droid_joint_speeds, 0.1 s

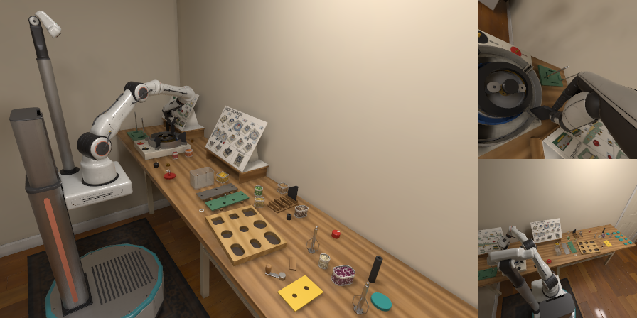R joints -25 45 59 20 92 -156, 632 447 162, 21 31 -93, -70 71 7, 0, tips 22 54 176, 23 77 178, 9 64 89, -14 61 79, -31 59 72. Torso joints 530. Base. Camera -77 -1364 748, 54 73 -41, 82 -57 5

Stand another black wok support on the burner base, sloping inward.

[0.00, 0.01, 0.04, 0.03, -0.04, -0.02, 1.00, 0.000, 0.000, 0.000, 0.000, 0.000, 0.000, 0.000, 0.000, 0.000, 0.000, 0.000, 0.000, 0.000, 0.000, 0.000, 0.000, 0.000, 0.000, 0.00]
